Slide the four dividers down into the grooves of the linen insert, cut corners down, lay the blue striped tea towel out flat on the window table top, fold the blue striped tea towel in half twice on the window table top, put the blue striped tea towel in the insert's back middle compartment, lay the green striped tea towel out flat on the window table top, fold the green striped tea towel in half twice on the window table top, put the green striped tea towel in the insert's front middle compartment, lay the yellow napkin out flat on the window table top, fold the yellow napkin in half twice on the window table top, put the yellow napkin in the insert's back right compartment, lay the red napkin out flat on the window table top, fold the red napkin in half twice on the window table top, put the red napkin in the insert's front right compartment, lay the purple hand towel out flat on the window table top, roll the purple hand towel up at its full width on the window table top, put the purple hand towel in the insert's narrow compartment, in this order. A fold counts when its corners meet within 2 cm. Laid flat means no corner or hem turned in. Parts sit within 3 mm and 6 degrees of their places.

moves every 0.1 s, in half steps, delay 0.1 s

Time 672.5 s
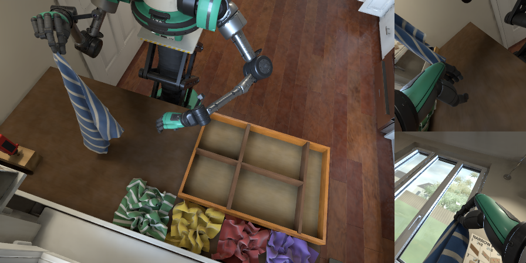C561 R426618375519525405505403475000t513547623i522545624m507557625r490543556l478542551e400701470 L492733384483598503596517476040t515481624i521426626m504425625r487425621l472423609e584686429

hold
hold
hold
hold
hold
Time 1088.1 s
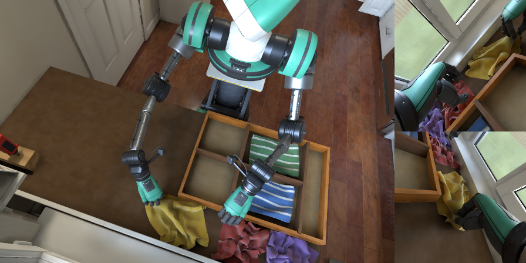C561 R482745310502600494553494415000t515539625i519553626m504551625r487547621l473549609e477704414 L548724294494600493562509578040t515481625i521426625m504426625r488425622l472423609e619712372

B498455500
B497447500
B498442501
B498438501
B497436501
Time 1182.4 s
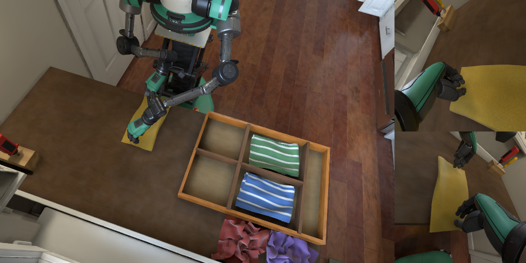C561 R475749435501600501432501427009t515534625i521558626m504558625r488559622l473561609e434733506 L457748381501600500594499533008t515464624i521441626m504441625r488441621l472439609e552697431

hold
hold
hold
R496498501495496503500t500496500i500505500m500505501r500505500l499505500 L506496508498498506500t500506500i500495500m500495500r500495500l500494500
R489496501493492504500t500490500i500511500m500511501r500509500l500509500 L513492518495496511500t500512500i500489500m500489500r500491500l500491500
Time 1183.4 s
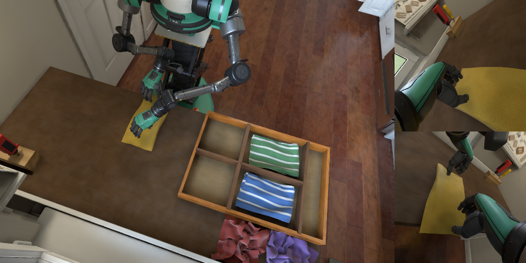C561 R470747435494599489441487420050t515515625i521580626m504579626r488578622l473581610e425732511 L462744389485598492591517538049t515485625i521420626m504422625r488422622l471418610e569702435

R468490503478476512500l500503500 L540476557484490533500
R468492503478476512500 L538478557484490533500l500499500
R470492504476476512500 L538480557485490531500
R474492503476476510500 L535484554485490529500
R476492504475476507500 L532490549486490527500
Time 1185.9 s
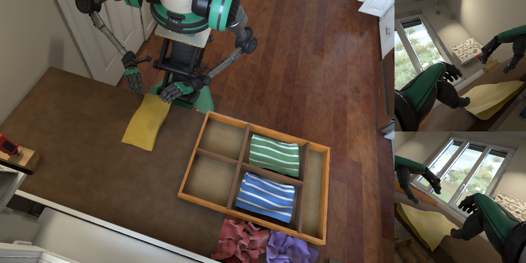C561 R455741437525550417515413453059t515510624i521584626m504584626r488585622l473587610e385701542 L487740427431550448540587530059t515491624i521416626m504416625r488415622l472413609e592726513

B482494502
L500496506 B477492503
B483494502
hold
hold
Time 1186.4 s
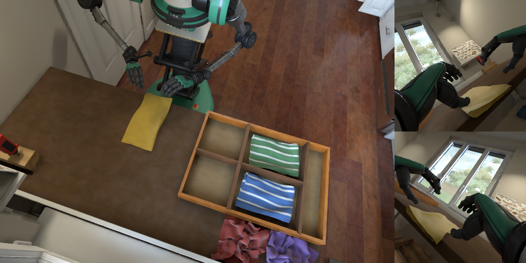C561 R455740447525549417515413453059t515510624i521584626m504584626r488585622l473587610e385701550 L487739436431550447540587529059t515491624i521416626m504416625r488415622l472413609e592726522

hold
hold
hold
hold
hold
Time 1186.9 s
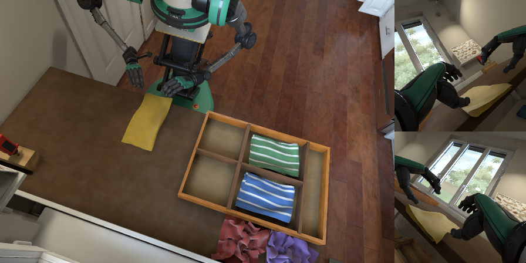C561 R455741445525549417515413453059t515510624i521584626m504584626r488585622l473587610e385701550 L487740435431550448540587530059t515491624i521416626m504416625r488415622l472413609e592726522

hold
R506506510496500499500 L507506510497500503500
R510512524490500497500 L514514523493500509500
R515522533485502496500 L520524533490500514500
R521532537481502493500 L521532535487502517500
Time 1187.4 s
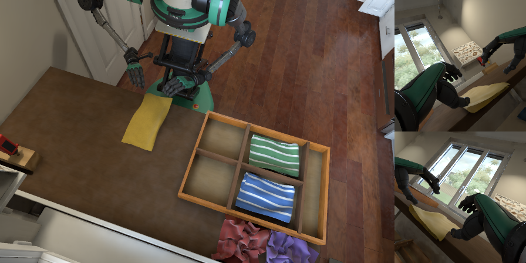C561 R456743448526546415514411457059t515510624i521584626m504584626r488585622l473587610e385702550 L489742438429546446537589527059t515491624i521416626m504416625r488415622l472413609e591726525

R519544535477500492500 L520544533486502519500
R516550525477500493500 L518550526486500519500
R509556513479500494500 L509556513487500517500
R504556501481500495500 L501558502487500515500
R501548496487500496500 L497548497490502512500
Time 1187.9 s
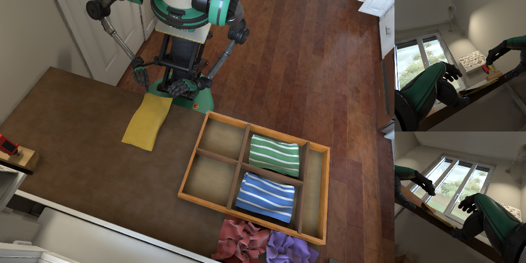C561 R460754454527527408508404475059t515510624i521584626m504584626r488585622l473587610e393713549 L493753444423527442522596516059t515491624i521416626m504416625r488415622l472413609e583727533

R501534496490500497500 L495534496495500509500
R502516499 L496518499
L498506499499500502500
R500500500
hold
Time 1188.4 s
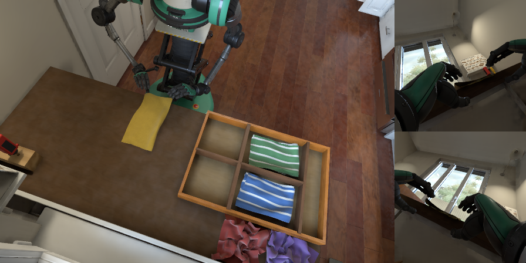C561 R460760454528520406506402481059t515510624i521584626m504584626r488585622l473587610e398719546 L492759443422520441516598512059t515491624i521416626m504416625r488415622l472413609e577731529

hold
R501498496 L498498499
R502496492 L497496497
R503494488 L496494493
R504494485 L495492488
R507492483 L491490487
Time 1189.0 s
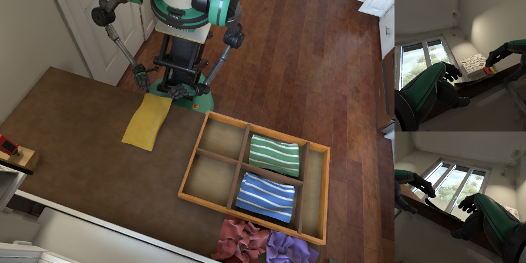C561 R461759452528520406506402480059t515510624i521584626m504584626r488585622l473587610e398719545 L492759442422520441516598512059t515491624i521416626m504416625r488415622l472413609e577731528

R507492481 L491488487501500498500
R508492479501500498500 L491490487
R508492477 L491490487
R508490479 L491488487
R504488485 L491486487
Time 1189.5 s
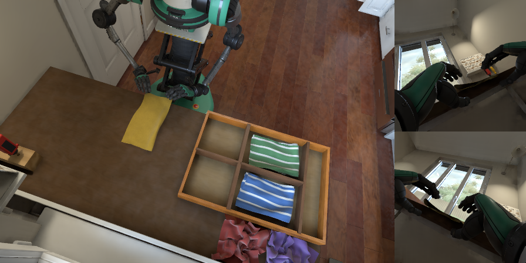C561 R463757446528521406505402480059t515510624i521584626m504584626r488585622l473587610e399721542 L489756439422521441517598512059t515491624i521416626m504416625r488415622l472413609e576732526

R503482490 L494484492
R501478496 L497482497
R501474498 L500482500
R500474500 L500480500
R502474499 L501478498
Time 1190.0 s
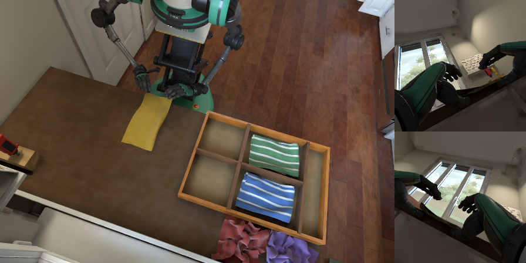C561 R463752445528521406505402480059t515510624i521584626m504584626r488585622l473587610e398719542 L488752437422521441517598512059t515491624i521416626m504416625r488415622l472413609e577732526

R501476498 L500478500
R499480498 L501482498
R499484496 L499486496
R498490493 L498492493
R498496493 L498496493
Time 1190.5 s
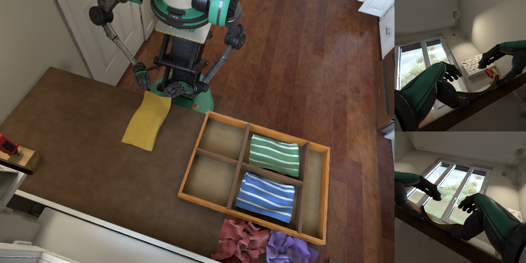C561 R464747444528521406505402480060t515509624i521584626m504584626r488585622l473587610e396717543 L488747437422521441517598512059t515491624i521416626m504416625r488415622l472413609e578731526

R499500496
hold
hold
L501500498
hold
hold
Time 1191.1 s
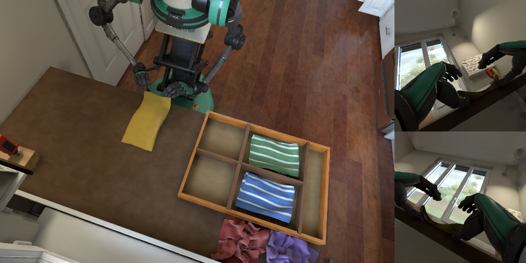C561 R463747443528520406505402480060t515509624i521584626m504584626r488585622l473587610e396717543 L488747436422521441517598512059t515491624i521416626m504416625r488415622l472413609e578732526

hold
R500502500t500506501i500496500m500495500r500495500l500496500 L499502502t500495500i500504500m500505500r500505500l500506500
R500506500 L501506502
R500508500t500505500i500495500m500495500r500495500 L499508502t500495500i500505500m500505500r500505500l500505500
R499508502t500504500i500495500m500494500r500495500l500497499 L500506500t500496500i500505500m500505500r500505500l500506500
R499508502t500504500i500495500m500494500r500495500 L500506500t500496500i500505500m500505500r500505500l500506500
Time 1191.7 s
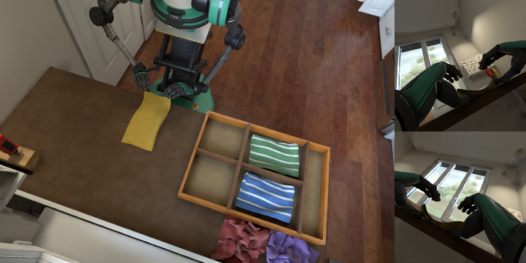C561 R463748443528520406505402480050t515515625i521580626m504579626r488580622l473583610e397718542 L488748436422521441517598512050t515486625i521420626m504421625r488420622l472419609e578732526

R499508502t500504500i500494500m500494500r500495500l500496500 L502506501t500496500i500506500m500505500r500505500l500505500
R499506502t500504500i500494500m500494500r500494500l499494500 L502506501t500496500i500506500m500504500r500505500l500505500
R499506502t500505500i500494500m500494500r500494500 L502506501t500496500i500506500m500505500r500505500l500505500
R499508502t500505500i500494500m500494500r500494500l500495500 L500508500t500496500i500506500m500504500r500505500l500505500
R499508502499500502500t500505500i500494500m500494500r500494500l500494500 L500508500t500495500i500506500m500504500r500505500l500505500
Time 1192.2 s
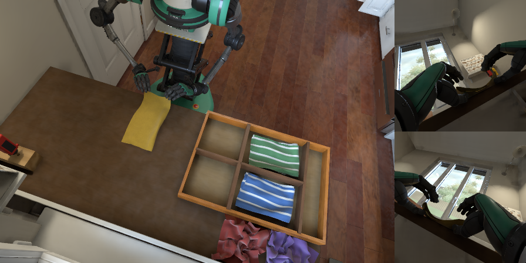C561 R463750443528520406505402480034t515521625i521570626m504569626r488571622l472575609e397718542 L488750436422521441517598512036t515480625i521429626m504429625r488428622l472428609e578732525

R499508502t500505500i500494500m500494500r500494500 L500508500t499496500i500506500m500504500r500505500l500505500
R499508502t500505500i500494500m500494500r500494500l500495500 L501508498t499496500i500506500m500504500r500505500l500505500
R500510500t499506500i500493500m500494500r500494500l500495500 L501508498t499496500i500506500m500504500r500505500l500505500
R500510500t499505500i500493500m500494500r500494500l500495500 L502508501498500499500t499496500i500507499m500504500r500505500l500505500
R500508500t499505500i500493500m500494500r500494500l500495500 L502508501t499497500i500507499m500504500r500505500l500505500
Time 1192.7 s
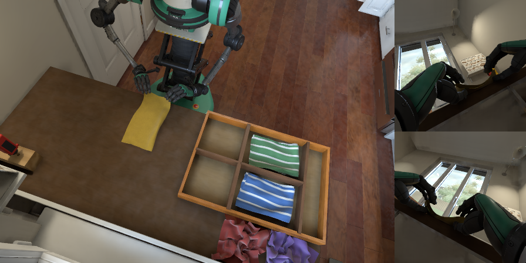C561 R463752444528520406506402481016t516530625i521561626m504560626r488561622l472567609e398719542 L488752436422521441517598512019t516471624i521439626m504435625r488436622l472436609e577732525

R501506502t500505500i500493500m500494500r500494499l500495500 L502508499t499497500i500506500m500505500r500505500l500505500
Rt500505500i500493499m500494499r500494499l500495500 Lt499497500i500504500m500505500r500505500l501505500
Rt500505500i500492498m500494499r500494500l500495500 Lt499497500i500505500m500505500r500505500l501505500
Rt500506500m500494500l500495500 Li500505499m500505500r500505500l500505500
Rt500507499r500495500l500495500 Lt500497500i500505499m500505500r500505500l500505500
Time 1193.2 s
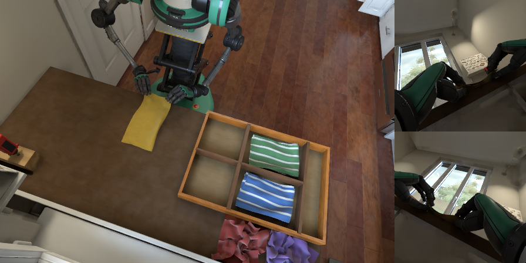C561 R463754444528521406506402480000t515536625i521551626m504551626r488552622l472559609e398720542 L489753436422521441517598511004t515464624i521448626m504443625r488444622l473444609e577733524

R500500500t500510497i499494498m500496498l500492500 Lt500496500i500504499m500505500r500506500l500505500
Rt502521492i498488495m501493496l500493500 Lm500505500r500506500
Rt503531486i498483492m501491494 Lt500494500m500506500
Rt504533485i498482491m501490494 Lt500498499i500501499m500504499
Lt501486495i499508497m500504497
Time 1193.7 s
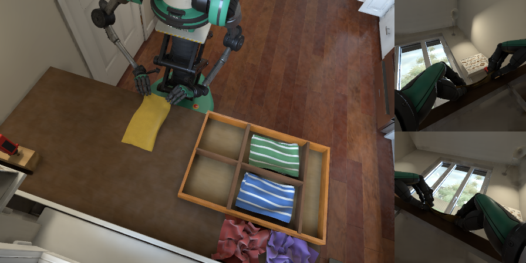C561 R463754444528520406506402480000t515538625i520550625m503550627r488547622l472550609e398720542 L489753436422521441517598511000t515464625i521450626m504449627r487452622l472451609e577733524

Lt502475490i498514494m500507495
Ri498482492 Lt503469486i497518492m501509495
Li498518492
hold
hold
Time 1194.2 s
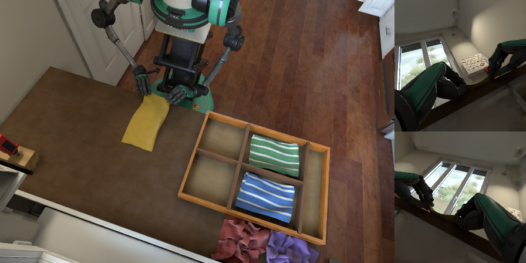C561 R463754444528520406506402480000t515538625i522550626m502550626r488547622l472549609e398720542 L489753436422521441517598511000t516462625i522450626m505450626r487453622l472451609e577733524

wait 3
R498496499 L500496500
R499492498502500499500 L498492499502500501500
R499490498 L498490499
R501488498502500499500 L498488499504500499500
R501488498502500499500 L498488499
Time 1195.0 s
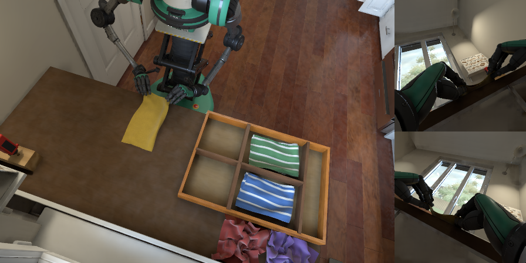C561 R463753444528521406506402479000t515538625i522550626m502550626r488547622l472549609e398719542 L488752436422521441517598512000t516462625i522451625m505450626r487453622l472451609e577732525

R501488498 L498490499
R501488498502500499500 L498490499502500501500
R501488498 L498488499504500501500
R498488499502500499500 L498486499504500499500
R498488499502500499500 L498488499
